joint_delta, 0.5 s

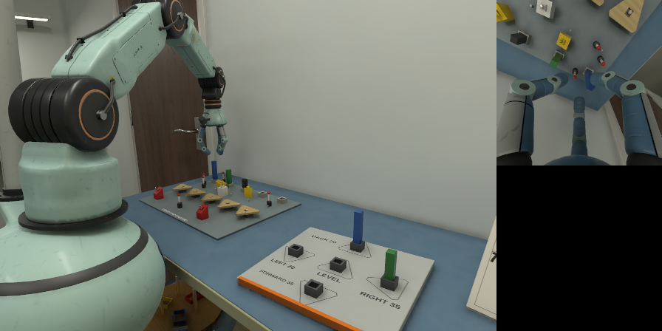R joints -32 48 68 -2 61 -56, 535 329 137, -1 -1 -100, 2 100 -1, 37, tips 0 -26 146, 23 13 147, -23 14 147. Torso joints 322. Base. Camera -153 -591 348, 66 72 -23, 73 -68 -4

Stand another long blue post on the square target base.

R479561410501526519499i500500500m500500499
